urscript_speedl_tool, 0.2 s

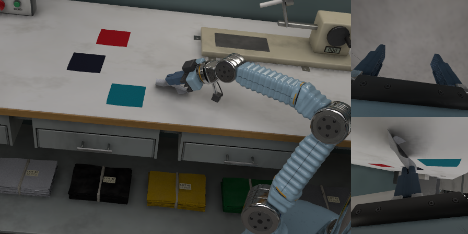R 80 866 1256, -71 56 44, -36 25 -90, 2. L 393 812 394, 0 100 0, 69 0 -72, 94. Camera 1768, 7 63 78, 99 -11 0

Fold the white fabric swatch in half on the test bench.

speedl(in_tool([0.026, 0.062, -0.007, -0.63, 0.00, 0.02]), a=5) # right
rq_move(248) # right
speedl(in_tool([0.000, 0.000, 0.000, 0.00, 0.00, 0.00]), a=5) # left
rq_move(0) # left
